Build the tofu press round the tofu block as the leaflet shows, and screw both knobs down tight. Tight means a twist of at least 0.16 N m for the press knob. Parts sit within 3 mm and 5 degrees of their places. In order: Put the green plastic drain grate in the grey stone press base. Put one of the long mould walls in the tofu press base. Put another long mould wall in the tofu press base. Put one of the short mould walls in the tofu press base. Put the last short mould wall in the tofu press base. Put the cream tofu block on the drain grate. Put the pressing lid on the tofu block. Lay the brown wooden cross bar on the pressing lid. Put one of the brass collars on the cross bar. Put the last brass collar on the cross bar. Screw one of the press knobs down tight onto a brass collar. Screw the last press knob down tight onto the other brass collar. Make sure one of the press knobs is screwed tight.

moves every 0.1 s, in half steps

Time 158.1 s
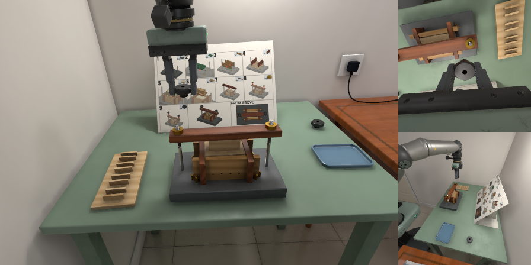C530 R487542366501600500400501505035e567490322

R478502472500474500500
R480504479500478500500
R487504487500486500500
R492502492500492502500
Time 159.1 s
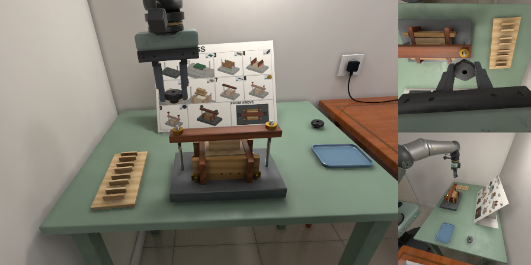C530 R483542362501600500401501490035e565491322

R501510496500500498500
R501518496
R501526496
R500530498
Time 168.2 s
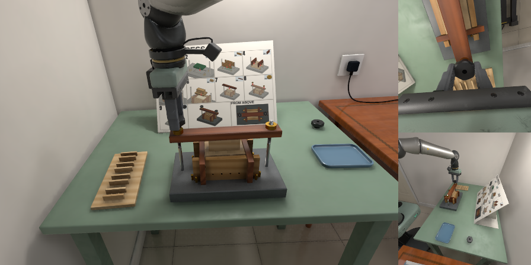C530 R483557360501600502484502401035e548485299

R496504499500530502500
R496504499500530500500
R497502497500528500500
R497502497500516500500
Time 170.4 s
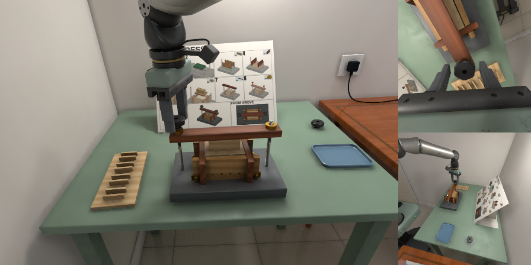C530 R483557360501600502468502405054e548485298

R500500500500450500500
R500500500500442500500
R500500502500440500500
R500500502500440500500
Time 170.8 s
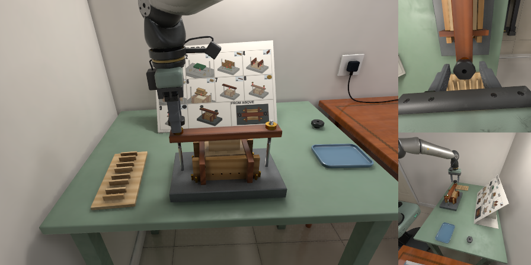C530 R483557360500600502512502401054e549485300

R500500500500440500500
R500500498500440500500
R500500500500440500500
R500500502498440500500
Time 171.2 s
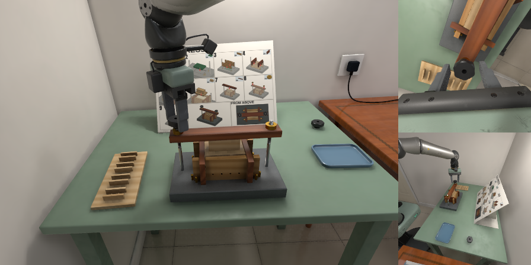C530 R483557360499600502556502417054e551485302

R500500502498440500500
R500500500500440500500
R502500500500442500500
R500500500500442500500
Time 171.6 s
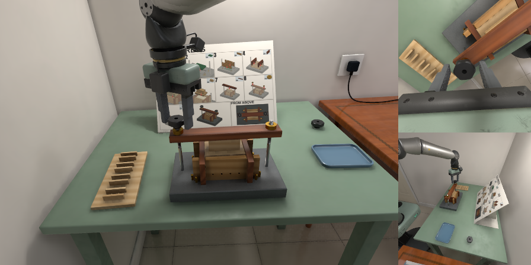C530 R484557360499600501587502450054e552485304

R500500500500440500500
R500500500500440500500
R502500500500440500500
R500500500500440500500
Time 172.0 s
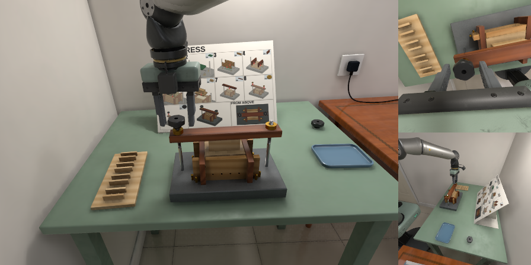C530 R484557360498600500600502495054e554485306

R500500500498440500500
R500500500498440500500
R500500498500442500500
R500500498500442500500
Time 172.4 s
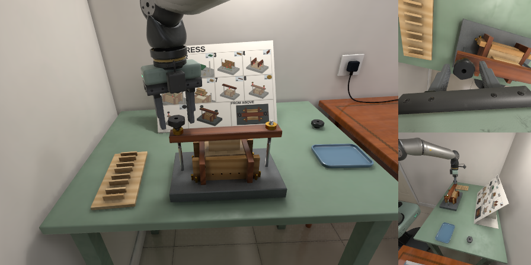C530 R484557360498600499592502540054e556485308

R500500500500440500500
R500500502500440500500
R500502500500440500500
R500502500500440500500
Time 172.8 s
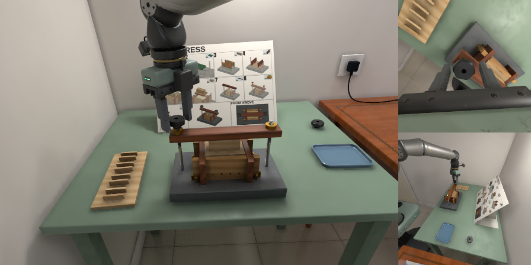C530 R484557361499600499564502577054e557486310

R500500498500440500500
R500500500500448500500
R500500500498470500500
R498500500500490500500
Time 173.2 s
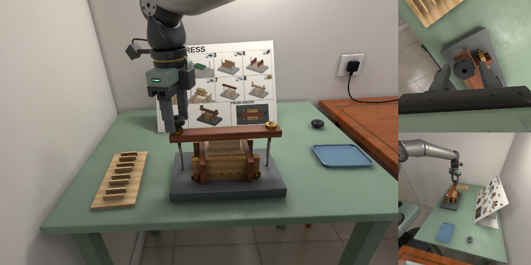C530 R484557361500600498537502593054e558486312

hold
hold
hold
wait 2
R500500500500500500496
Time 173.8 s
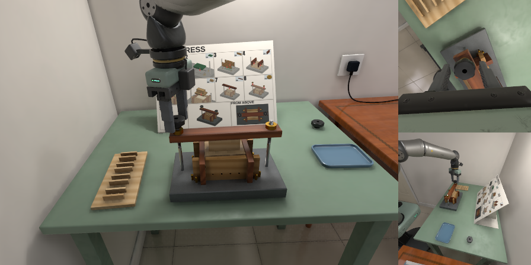C530 R484557361499600498537502593054e558486311

hold
R500500500500500500496
hold
R500500500500500500496
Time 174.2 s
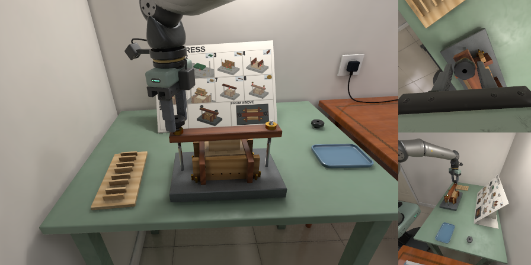C530 R484557361499600498537502593046e558486311

hold
R500500500500500500496
hold
R500500500500500500496
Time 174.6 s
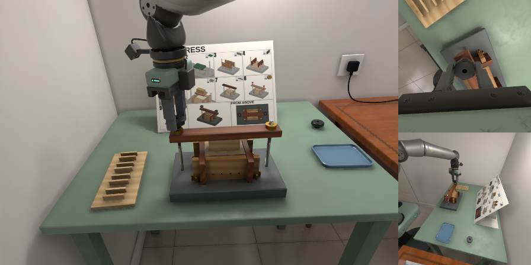C530 R484557361499600498537502593035e558486311

hold
R500500500500500500496
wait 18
R500500500500508500500
R500500500500536500500
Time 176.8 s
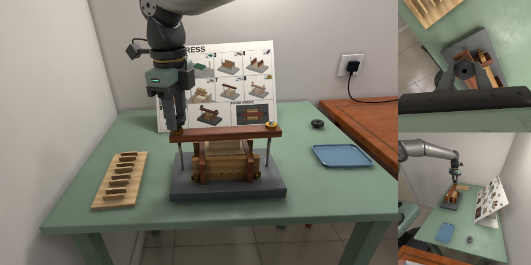C530 R484557361499600498543502590035e558486311

R500500500500564500500
R500500500500572500500
R500500500500554500500
R500500500500534500500
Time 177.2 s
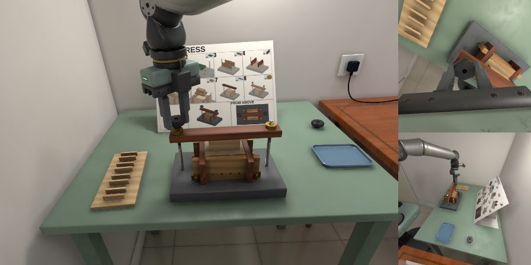C530 R484557361499600499578502563035e557486309

R500500500500526500500
R500500500500526500500
R500500500500526500500
R500500500500524500500
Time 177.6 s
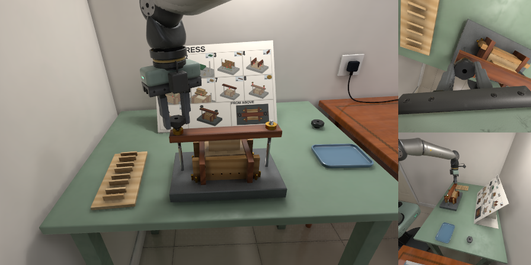C530 R484557361498600499589502546035e556486308

R500500500500524500500
R500500500500526500500
R500500500500526500500
R500500500500526500500
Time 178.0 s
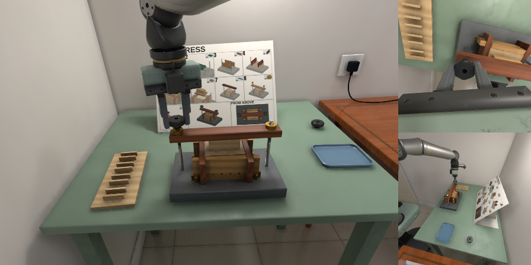C530 R484557360498600499595502530035e555485307

R500500500500526500500
R500500500500526500500
R500500500500526500500
R500500500500524500500
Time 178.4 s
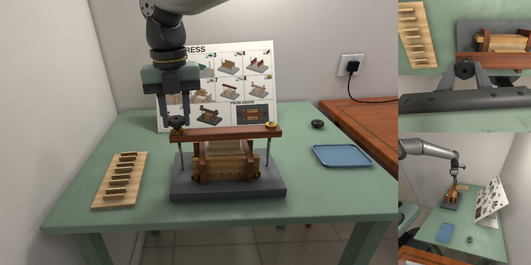C530 R484557360498600500600502508035e555485306

R500500500500524500500
R500500500500526500500
R500500500500526500500
R500500500500532500500
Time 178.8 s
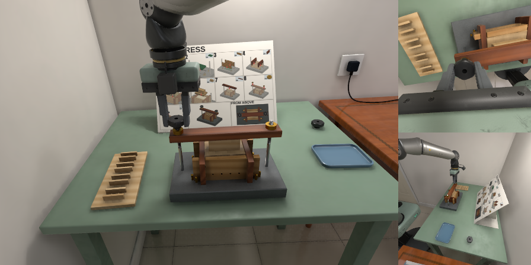C530 R484557360498600500600502491035e554485305

R500500500500550500500
R500500500500568500500
R500500500500576500500
R500500500500576500500
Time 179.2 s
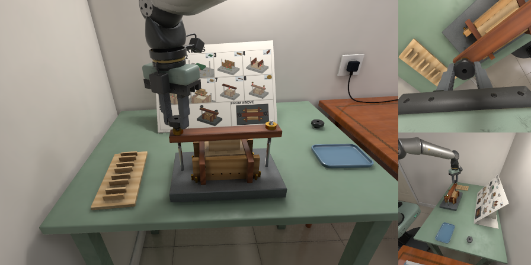C530 R484557360498600501584502446035e552485303

R502500500500576500500
R502500500500578500500
R502500500500578500500
R500500502500576498500
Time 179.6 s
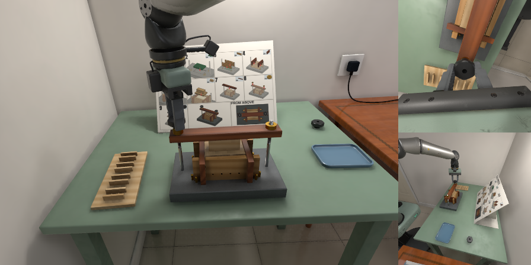C530 R483557360499600502532502405035e550485301

R500500502500578498500
R500500502502578500500
R500500500502578500500
R502500500500570500500
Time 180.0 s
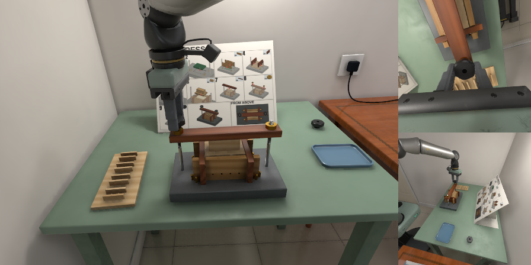C530 R483557360501600502480502402035e548485299

R502500499500540500500
hold
hold
R500500500500500500519
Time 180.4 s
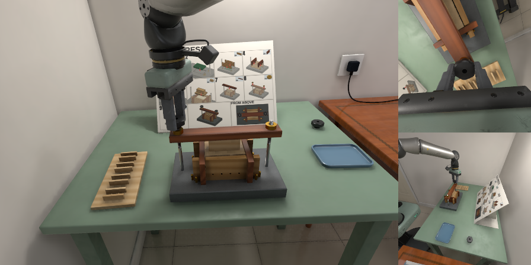C530 R483557360501600502463502407035e547485298

hold
hold
hold
hold
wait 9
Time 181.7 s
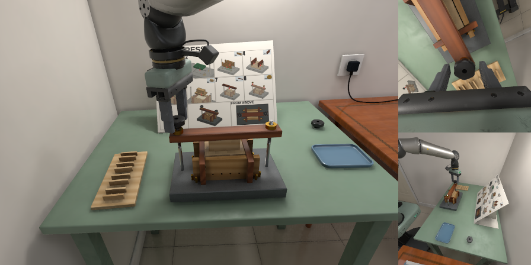C530 R483557360501600502463502407054e547485298

R500500500500494500500
R500500500500472500500
R500500500500450500500
R500500500500440500500
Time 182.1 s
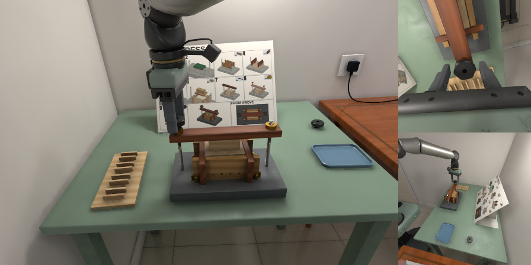C530 R483557360500600502489502401054e548485299

R500500500500440500500
R502500500500440500500
R502500500500440500500
R500498500500442500500
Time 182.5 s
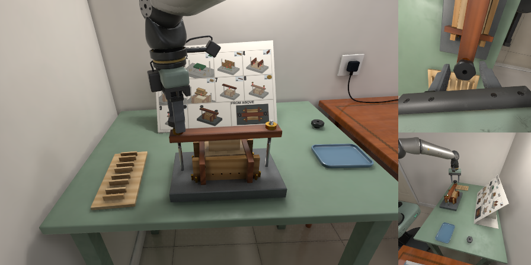C530 R483557360500600502535502406054e550485301

R498498500498442500500
R500500500500440500500
R500502500500440500500
R500500498500440500500
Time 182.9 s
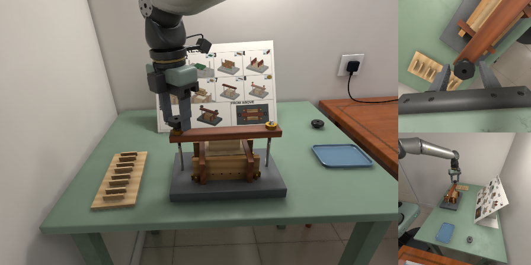C530 R484557360499600501569502428054e551485302

R500500500500440500500
R500498500500440500500
R500500500498440500500
R500502500498442500500
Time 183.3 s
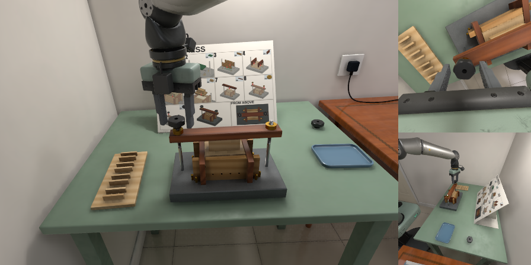C530 R484557360499600500596501472054e553485304

R500500500500442500500
R500500500500440500500
R500500500500440500500
R498500500500440500500
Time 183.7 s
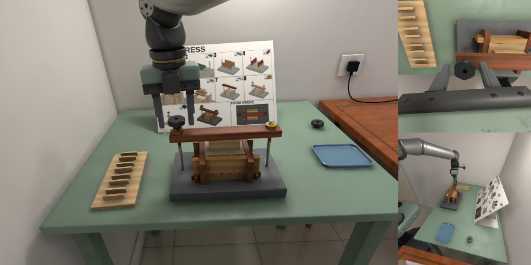C530 R484557360499600500598501518054e554485306

R500500500500440500500
R500500500498440500500
R500500500498440500500
R500502500500440500500
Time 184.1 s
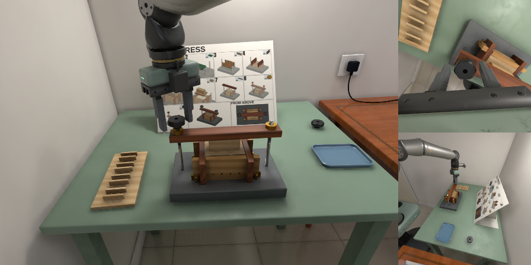C530 R484557361499600498580502560054e555486309

R502500500500442500500
R500500500500442500500
R500500500500440500500
R500500500500446500500
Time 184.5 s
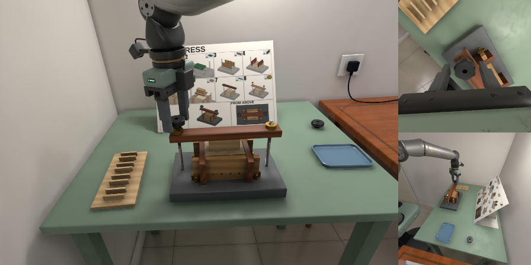C530 R484557361500600498545502589054e557486311

R500500502500468500500
hold
hold
hold
R500500498
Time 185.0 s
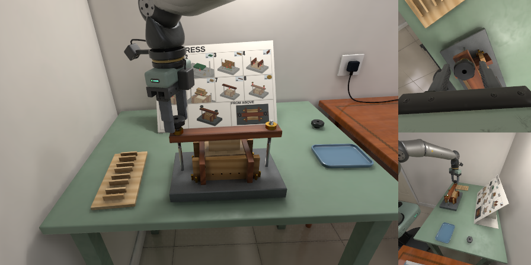C530 R484557361500600498537502593054e557487311

hold
hold
R500500500500500500496
hold
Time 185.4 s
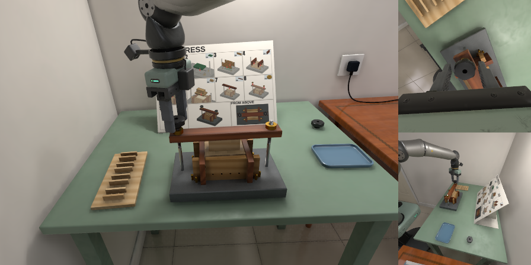C530 R484557361500600498537502593050e557487311

R500500500500500500496
hold
R500500500500500500496
hold
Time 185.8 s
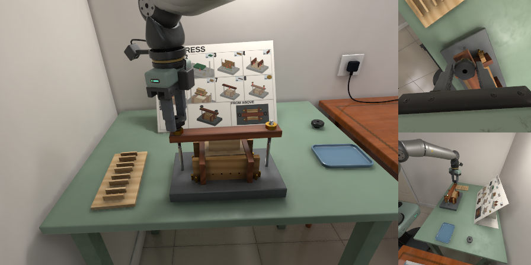C530 R484557361500600498537502593042e557487311

R500500500500500500496
hold
R500500500500500500496
hold
